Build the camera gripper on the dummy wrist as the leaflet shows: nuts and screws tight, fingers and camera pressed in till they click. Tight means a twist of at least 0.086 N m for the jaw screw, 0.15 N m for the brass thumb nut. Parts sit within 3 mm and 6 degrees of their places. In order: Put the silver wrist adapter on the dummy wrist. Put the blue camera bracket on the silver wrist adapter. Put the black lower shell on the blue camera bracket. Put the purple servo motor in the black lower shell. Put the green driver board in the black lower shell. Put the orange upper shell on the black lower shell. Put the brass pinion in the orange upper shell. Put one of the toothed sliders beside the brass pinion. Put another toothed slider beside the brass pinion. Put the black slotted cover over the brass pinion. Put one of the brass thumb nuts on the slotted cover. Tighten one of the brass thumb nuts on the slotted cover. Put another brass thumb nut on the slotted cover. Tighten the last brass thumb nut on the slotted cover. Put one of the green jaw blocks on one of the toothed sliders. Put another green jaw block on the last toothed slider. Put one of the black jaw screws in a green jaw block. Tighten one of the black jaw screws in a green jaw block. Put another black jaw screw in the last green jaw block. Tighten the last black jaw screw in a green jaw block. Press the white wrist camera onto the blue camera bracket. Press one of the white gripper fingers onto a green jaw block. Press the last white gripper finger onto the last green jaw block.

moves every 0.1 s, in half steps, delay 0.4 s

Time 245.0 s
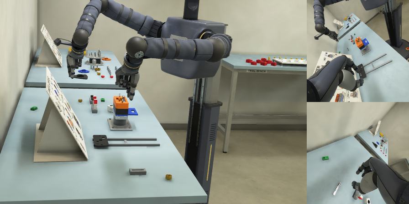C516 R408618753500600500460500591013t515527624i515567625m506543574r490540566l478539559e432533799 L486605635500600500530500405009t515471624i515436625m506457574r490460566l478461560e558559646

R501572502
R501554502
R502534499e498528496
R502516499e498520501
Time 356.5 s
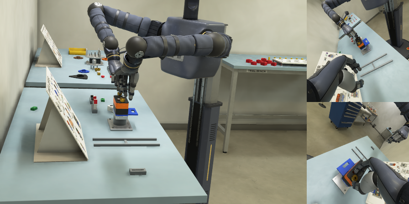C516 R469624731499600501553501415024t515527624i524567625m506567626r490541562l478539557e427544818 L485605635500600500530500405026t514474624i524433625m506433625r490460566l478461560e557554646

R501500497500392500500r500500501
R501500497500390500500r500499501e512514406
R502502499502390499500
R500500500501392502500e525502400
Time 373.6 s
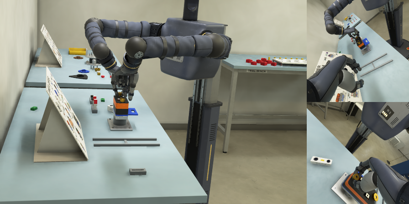C516 R469627731499600501595501531014t513532624i524562625m506560624r490540563l479539557e428561790 L485605635500600500530500405026t514474624i524433625m506433625r490460566l478461560e557554647

R504500505500592500500i498492497r500501497l500500498
R506500504500580500500e514422518
R503500503498566501500e521408493
R504498505498552501500t506516495m500493497r500501499l500501499e519432490
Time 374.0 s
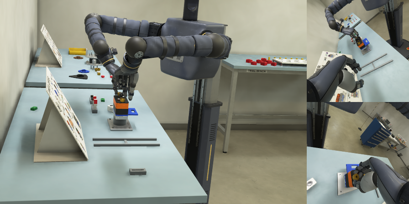C516 R469627731499600501587501450013t513533624i524562625m506560625r490540560l479540554e425557810 L485605635500600500530500405026t514474624i524433625m506433625r490460566l478461560e557555647

R507500506500546500500e504486505
R506500504500552500500e490534517
R506500504500560500500r500501499l500501499
R508500503500576500500e481580506
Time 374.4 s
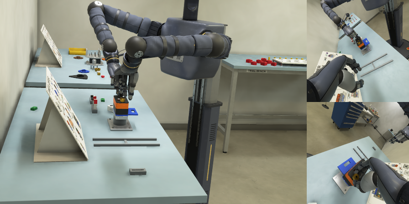C516 R469627731499600500548501412013t513533624i524562625m506560625r490541557l479540552e428542815 L485605635500600500530500405026t514474624i524433625m506433625r490460566l478461560e557554647

R507500501500594500500
R507500501498606501500
R506500499499610503500e504530392
R508498499499606503500e513516377
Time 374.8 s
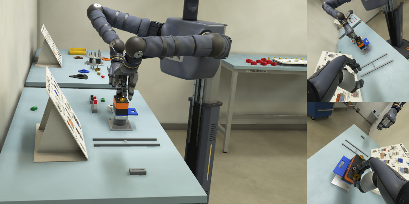C516 R469627732500600501509501400013t514533624i524563625m506560625r490542557l478541551e427545817 L484605635500600500530500405026t514474624i524433625m506433625r490460566l478461560e557554647

R506498498501594502500e524506383
R506498498501576502500
R506498498501558502500
R504498498501538502500e515498454
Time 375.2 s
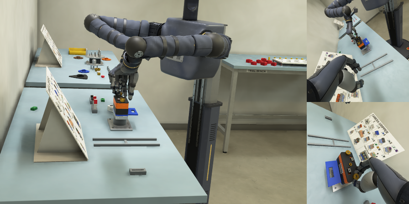C516 R469627732501600500437501423013t515533624i524563625m506560625r490542556l478542551e425558806 L485605635500600500530500405026t514474624i524433625m506433625r490460566l478461560e557554647

R504498498501522502500
R504498498501510502500
hold
Rt505515495i498489497r499501499
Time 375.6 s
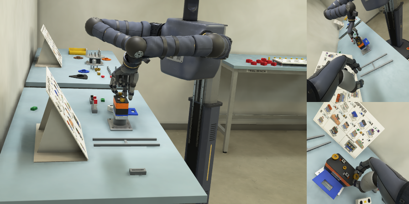C516 R470627732500600500407500464013t515533624i524563625m506560625r490542556l478542551e429561788 L485604635500600500530500405026t514474624i524433625m506433625r490460566l478461560e557555647

hold
Rt503510497i499493498m500495498r500501500
Rt501503499i500498499m500499499r501500500
Rt500499500i500501500m500501500
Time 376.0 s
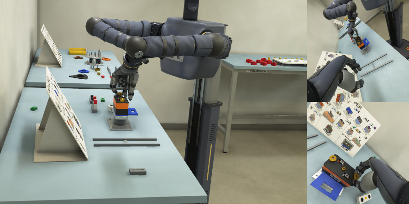C516 R470627732500600500404500471014t515533624i524563625m506560625r490542556l478542551e431560784 L485605635500600500530500405026t514474624i524433625m506433625r490460566l478461560e557554647

Rt500498500i500502500m500502500r500499500
R503498497500496500500t500497500i500503500m500503500
R501498497500492500500t500497500
R500496500500484500500m500502500
R501492502500466500500i500499500e493478529
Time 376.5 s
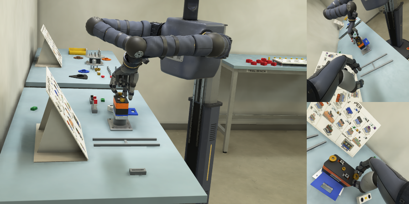C516 R470627732500600500404500471016t515532624i524565625m506562625r491543556l478542551e431560784 L485605635500600500530500405026t514474624i524433625m506433625r490460566l478461560e557554647

R501490502500442500500e485470556
R499490503500416500500e478472592
R499492503499396498500m500499500e478476622
R499494503499390498500t500499500m500501500r500500502l500499501e489480622
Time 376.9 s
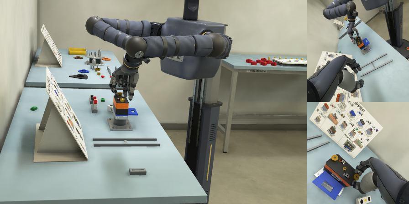C516 R470627731500600500407500462022t515529624i524567625m506565625r490542556l478542551e430559785 L485605635500600500530500405026t514474624i524433625m506433625r490460566l478461560e557554647

R499498503500394500500i500501500r500499504l501497503
R498500501499402498500l500499504
R500500500499410498500t500499500r500499506l500499503e512448538
R499498498499426498500l500500506
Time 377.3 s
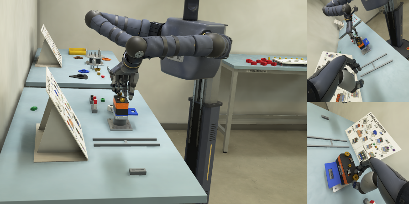C516 R470625732500600501449501414022t515529624i524566625m506565625r490542556l478542551e426553802 L485604635500600500530500405026t514474624i524433625m506433625r490460566l478461560e557554647

R499496498499442498500r500499504
R497498497499450498500m501500500e506480493
R495500498500452500500r500500502e493522503
R497502499500446500500e482564510
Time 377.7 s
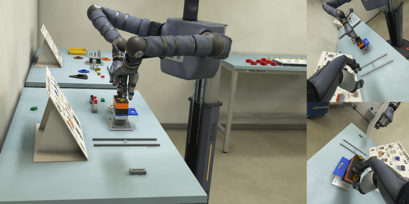C516 R470625732499600501516501401024t515528624i524567625m506566625r490541562l478540555e427546818 L485604635500600500530500405026t514474624i524433625m506433625r490460566l478461560e557554647

R501500502499434498500e480592509
R501500502499420498500
R500500500500406500500
R501500497500396500500
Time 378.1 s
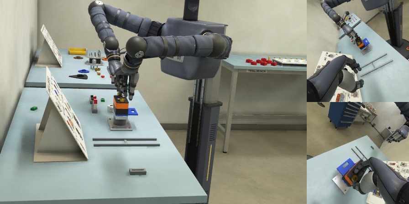C516 R469625731499600501551501414024t515527624i524567625m507566625r490540565l478539559e428542817 L485604635500600500530500405026t514474624i524433625m506433625r490460566l478461560e557554647

R501500497502390499500e504530409
R501500497502386499500e513512394
R501500497500384500500
R499502498501386502500e526500402
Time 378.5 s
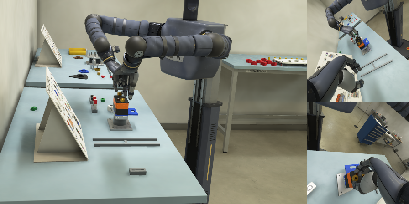C516 R469625732499600500592501460024t515527624i524567625m507566625r490540566l478539559e425558814 L485604635500600500530500405026t514474624i524433625m506433625r490460566l478461560e557554647

R500502500501394502500e529482411
R502504499501408502500
R500508500502426504500e524492444
R500512500501444502500e518494462
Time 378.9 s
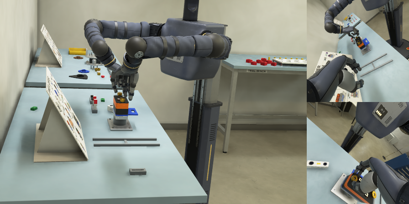C516 R470625731501600500591499541024t515527624i524567625m507566625r490540566l478539559e427563794 L485605635500600500530500405026t514474624i524433625m506433625r490460566l478461560e557555647

R498510501501462502500
R498508501501478502500
hold
R500502500500498500500
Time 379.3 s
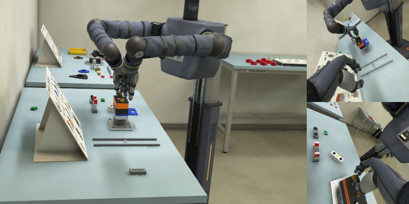C516 R470626731501600500550499587024t515527624i524567625m507566625r490540566l478539559e433561779 L485604635500600500530500405026t514474624i524433625m506433625r490460566l478461560e557554647

hold
hold
Rt500504500i500495500m500495500
hold
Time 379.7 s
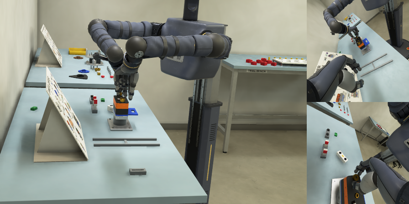C516 R470627731500600501537499593024t515527624i524567625m507566625r490540566l478539559e435561775 L485604635500600500530500405026t514474624i524433625m506433625r490460566l478461560e557554647

Ri500495500m500495500
R501500502498504501500t500499500i500495500m500495500
R501500502498524501500i500499500m500495500
R500500500500550500500t501503499i499498499m500499499
R498500501500580500500t501511498i499496499m499497498r500500499l501500499e477504549
R498500501500604500500t502517496i498493498m499495497r500500497l501500497
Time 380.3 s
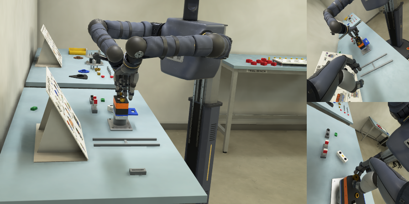C516 R470627731500600501537499593018t515530624i524563626m507562625r490540566l478539559e435561775 L485605635500600500530500405026t514474624i524433625m506433625r490460566l478461560e557554647

R497500503500616500500i499492498e469502590
R500500504500618500500t503516495i498491497m500493497r500500497
R500500504498616501500r500500497l500500498e479488603
R500500504498616501500t504515495l500500498
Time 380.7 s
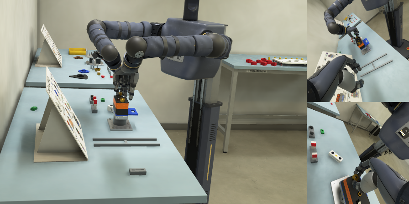C516 R470627731500600500567500575016t514530624i524561625m507560625r490540565l479540559e432562781 L485605635500600500530500405026t514474624i524433625m506433625r490460566l478461560e557554647

R501500506498616501500r499500497l500501498e494466598
R502500506497610499500e504444575
R502500506497592499500t505515495r500501497l500501498
R502500506500576500500e513428516
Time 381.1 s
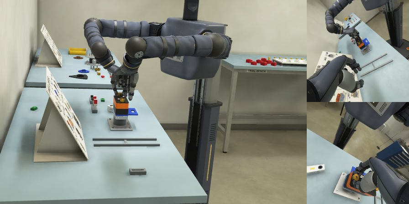C516 R469627731499600501600501499014t513532624i524561626m506560625r491540562l479540556e426562801 L485605635500600500530500405026t514474624i524433625m506433625r490460566l478461560e557554647

R504500505500562500500
R504500505500552500500r499501498l500501498e510460502
R507500506500548500500e496516517
R507500506500554500500e491546519
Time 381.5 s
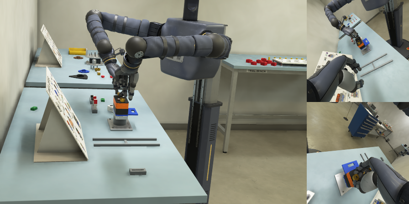C516 R469627731499600500570501429014t513532624i523561626m506560625r490540559l478541554e426552816 L485605635500600500530500405026t514474624i524433625m506433625r490460566l478461560e557555647

R505500507500564500500r500502499
R506500504501576502500
R508500503501588502500
R507500501499602503500e494538424
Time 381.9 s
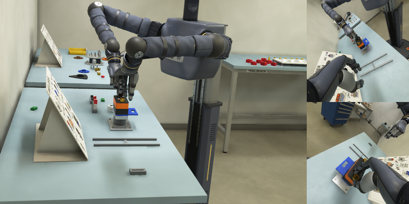C516 R469627731500600501535501406014t513532624i523561626m506560625r490542556l478542551e427545818 L485605635500600500530500405026t514474624i524433625m506433625r490460566l478461560e557554647

R507500501499608503500
R507500501499604503500e512526382
R506500499501594502500
R506500499501576502500e521520411
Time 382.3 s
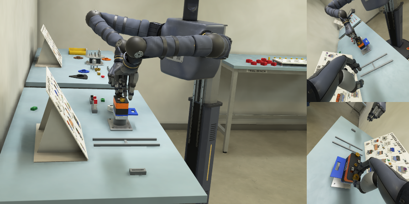C516 R469627732500600501481501402014t514532623i523562626m506560625r490543555l478542551e425555816 L485605635500600500530500405026t514474624i524433625m506433625r490460566l478461560e557555647

R506500499501558502500e518498431
R506498499501538502500e517482449
R506498498503522501500
R504500498502510499500t504513496i499489496
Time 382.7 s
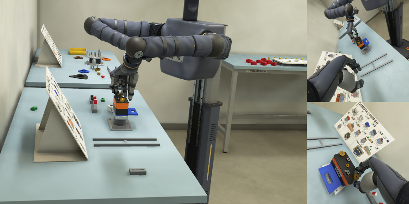C516 R469628732500600500419500441014t514532623i523562626m506560625r490543555l478542551e427561795 L485605635500600500530500405026t514474624i524433625m506433625r490460566l478461560e557555647

hold
hold
hold
Rt503510498i498493498m499495498e504486494
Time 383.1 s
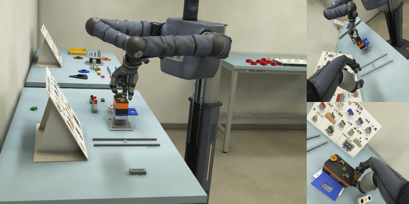C516 R469628732500600500405500470014t514532623i523562626m506560625r490543555l478542551e431560784 L485605635500600500530500405026t514474624i524433625m506433625r490460566l478461560e557554647

Rt501503499i499498499m500499499e507474491
Rt500499500i500501500m500501500
R506498498500496500500t500498500i500502500m501502500e503482497
R504498498500492500500t500496500i500503500m500503500e504482498
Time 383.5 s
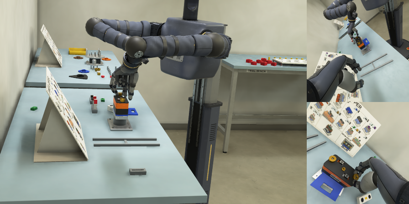C516 R469628732500600500404500471013t515532623i525561625m506560625r490543555l478542551e431560784 L485605635500600500530500405026t514474624i524433625m506433625r490460566l478461560e557554647

R502496499501486502500
R502492499501466502500t500499500
R501488502500444500500e480490561
R499490503499418498500
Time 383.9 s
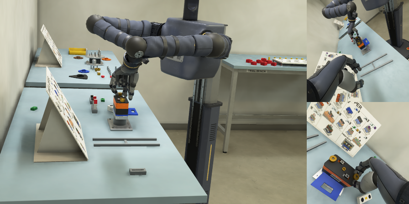C516 R470627732500600500404500471017t514531624i525564626m506562625r490543555l478542551e431556783 L485605635500600500530500405026t514474624i524433625m506433625r490460566l478461560e557554647

R499492503499398498500
R499494503500388500500e486480624
R499498503500388500500i500501500m500502500r500499502l500499501
R498500501499400498500t501499500l500500503e506468576
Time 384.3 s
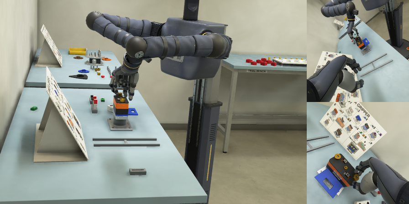C516 R470626731500600501414500448022t514528624i524566626m506565626r490543555l478542551e429553789 L485605635500600500530500405026t514474624i524433625m506433625r490460566l478461560e557554647

R500500500499414498500r500498506l500499504
R499498498499428498500r500499504l500499502
R497498499499440498500t500499501l501497504
R497498499499450498500i499500500r500500502l501499504
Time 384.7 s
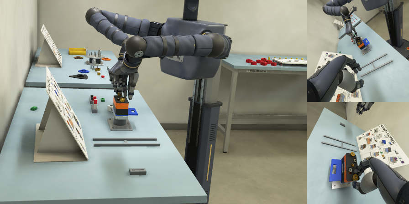C516 R470625732499600502476501403022t514529624i524566626m506565625r490543556l478542551e426550813 L485604635500600500530500405026t514474624i524433625m506433625r490460566l478461560e557554647

R497500499500452500500l501499504e494520501
R499500498500450500500r500500502
R498500501499438498500r500500502l500500502e480592509
R498500501499424498500r500500502
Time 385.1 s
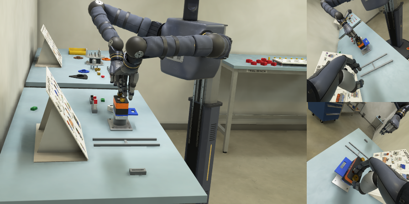C516 R470625732500600501530501405024t515528624i524567626m506567625r490541561l478540555e428540817 L485605635500600500530500405026t514474624i524433625m506433625r490460566l478461560e557555647

R499502503500410500500r500500502
R502500499500398500500
R503500497500390500500r500499501e503532412
R503500497500386500500r500499501
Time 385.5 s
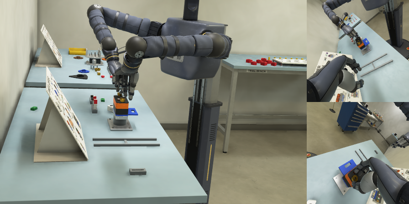C516 R470625731499600501564501423025t515527625i523567626m506567625r490541563l479539559e426550818 L485605635500600500530500405026t514474624i524433625m506433625r490460566l478461560e557554647

R501500497500384500500e519510392
R499500498502386499500
R500502500501394502500e530484407
R502506499501404502500
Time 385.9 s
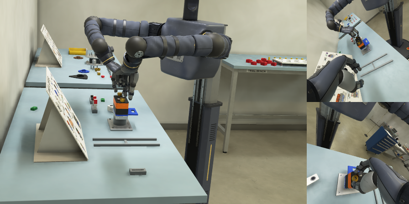C516 R469625732500600500599500485025t515527625i523567626m506567625r490541565l478539560e425561806 L485605635500600500530500405026t514474624i524433625m506433625r490460566l478461560e557554647

R499506498502422504500e526490439
R500510500501440502500
R498512501499458503500
R499510503499474503500
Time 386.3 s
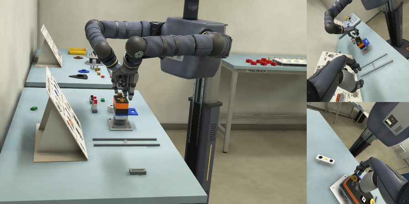C516 R470625731501600500578499562025t515527625i523567626m506567625r490540566l478539560e430562786 L485605635500600500530500405026t514474624i524433625m506433625r490460566l478461560e557554647

R498504501501488502500
hold
hold
hold
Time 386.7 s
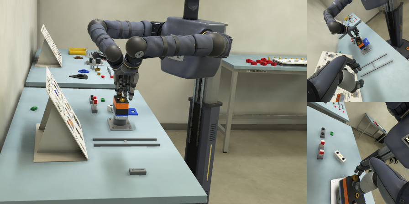C516 R470627731501600500542500591025t515527625i523567626m506567625r490540566l478539560e434562776 L485605635500600500530500405026t514474624i524433625m506433625r490460566l478461560e557554646

Rt500504500i500496500m500497500
Rt500506500i500495500m500495500
Ri500494500m500495500
R500500500500506500500t500501500i500494500m500495500
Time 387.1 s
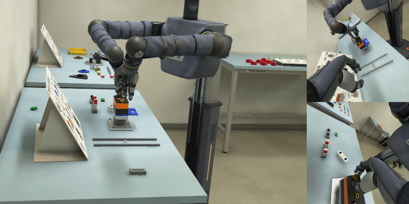C516 R470627731500600501537499593025t515527625i523567626m506567625r490540566l478539560e435562775 L485605635500600500530500405026t514474624i524433625m506433625r490460566l478461560e557554646

R501500502500526500500i500499500m500495500
R501500502498550501500m500497500
R499500503498578501500t501510497i499495498m500498498l501500499e476506551 Le500500500
R498500501500602500500t502517495i499492497m500496497r500500497l501500497
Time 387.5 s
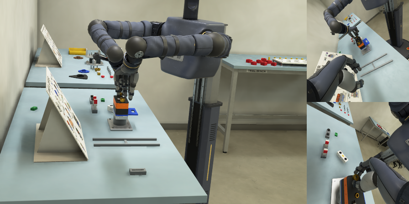C516 R470627731500600501537500593017t515530625i524563626m506562625r490540566l478539560e435562775 L485605635500600500530500405026t514474624i524433625m506433625r490460566l478461560e557554647

R496500502500614500500t504522493i499490497m500494497e467502590
R500500504499618498500t505520494r500500497e472494601 Le500500500
R501500506497618499500i498490497r500500497l501500497
R501498506498616501500t507519494m499493497e486484604
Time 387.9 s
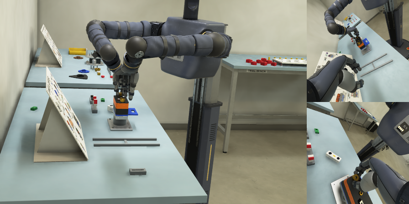C516 R470628731499600500574501568015t513530625i524561626m506560625r490540566l479539559e432563781 L485605635500600500530500405026t514474624i524433625m506433625r490460566l478461560e557554647

R502500506500614500500r500500497
R502500506500608500500r500500497l500500498e501450574
R502498506497590499500e506436550
R504500505497572499500t508518494r500501497l500500498
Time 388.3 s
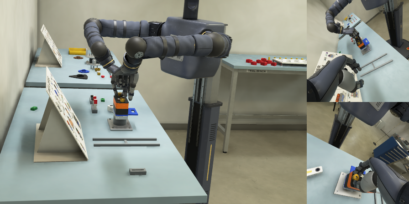C516 R469628731499600500599501488013t512532624i524560625m507560625r490540562l479539556e426563801 L485605635500600500530500405026t514474624i524433625m506433625r490460566l478461560e557554646

R504500505500560500500
R504500505500554500500e514438492
R506500504500552500500i498489496r499501499l500501499
R507500506501552502500
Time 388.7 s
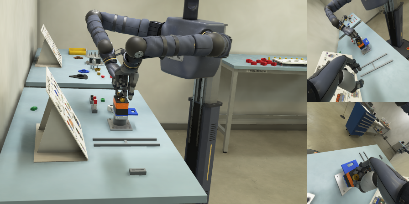C516 R469628731500600500566501425013t512532624i524561626m506560625r490540559l479539553e425553816 L485605635500600500530500405026t514474624i524433625m506433625r490460566l478461560e557554646

R507500506501556502500
R506500504500568500500t508518494r500502499l500501499
R506500504500584500500
R507500501499598503500e494546435
